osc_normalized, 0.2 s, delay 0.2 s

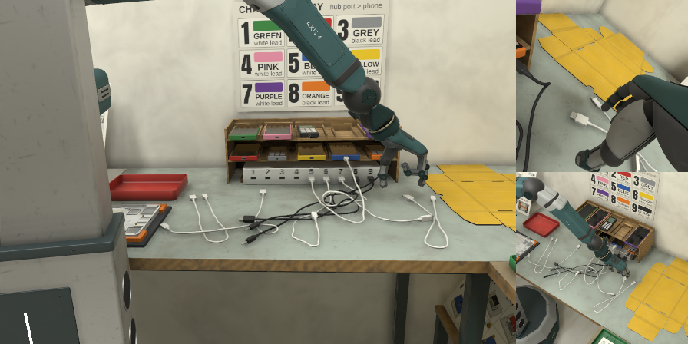R 119 -718 871, 14 -2 -99, -13 -99 0, 47, tips 15 4 124, 15 88 124, 6 44 74. Base. Camera -742 -263 1178, 95 -14 -29, -15 -99 -3

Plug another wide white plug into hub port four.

[0.000, 0.000, 0.000, 0.000, 0.000, 0.000, 0.56, 0.004, 0.051, -0.007, 0.004, -0.048, 0.006, 0.000, 0.000, 0.000, 0.000, 0.000, 0.000]
